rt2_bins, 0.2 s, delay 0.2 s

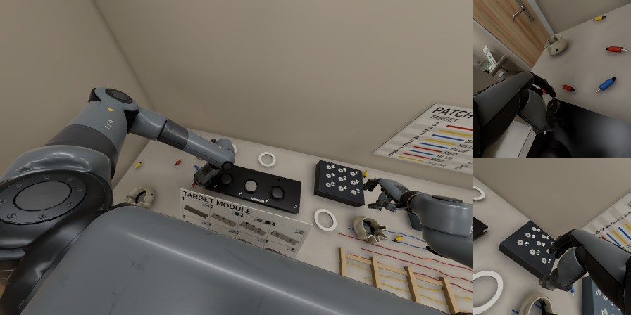R 451 -399 177, 0 1 -100, 100 2 0, 52, tips 17 12 124, 27 81 124, 6 81 125, -13 40 67. L 373 252 57, -1 1 -100, 79 -62 -1, 30, tips 17 -15 124, 26 -78 125, 6 -44 75, -13 -40 66. Base. Head 17 57. Camera 117 20 753, 52 16 -84, 29 -96 0

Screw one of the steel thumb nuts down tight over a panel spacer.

0 128 128 128 128 128 128 118 128 128 128 128 128 128 128 128 128 128 128 128 128 128 129 128 128 182 176 128 128 128 128 128 128 128 128 128 128 128 128 128 128 128 128 128
